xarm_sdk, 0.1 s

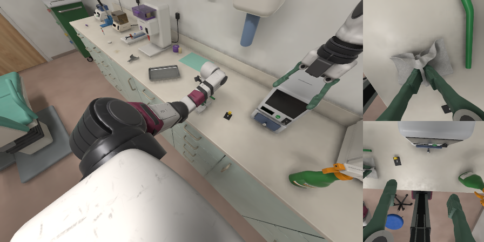R 557 0 302, 0 0 -100, -21 -98 0, 100. L 531 306 34, 1 0 -100, 100 2 1, 3. Camera 100 51 580, 38 39 -84, 71 -70 0
right.set_servo_cartesian([556.5, 0.3, 301.7, 179.9, 0.2, -12.2])
right.set_gripper_position(850)
left.set_servo_cartesian([530.5, 305.9, 33.9, 179.6, 0.3, 91.2])
left.set_gripper_position(30)

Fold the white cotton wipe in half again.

right.set_servo_cartesian([556.0, -0.4, 301.9, 180.0, 0.2, -12.2])
left.set_servo_cartesian([545.0, 305.4, 62.6, 176.8, 0.3, 91.2])
left.set_gripper_position(49)
